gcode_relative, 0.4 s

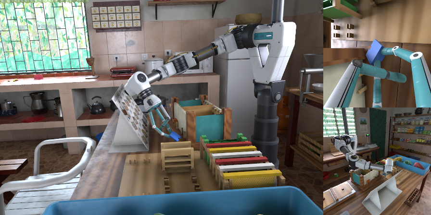R 563 -14 86, -36 44 -82, 53 -63 -57, 42, tips 0 53 154, 12 7 200, -12 7 199. Base. Camera 986 940 496, -36 -90 -26, -92 38 -4

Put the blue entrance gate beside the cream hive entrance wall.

G91 G1 X-23.0 Y-41.2 Z18.3 A-3.4 B-3.8 C21.9 S26.2
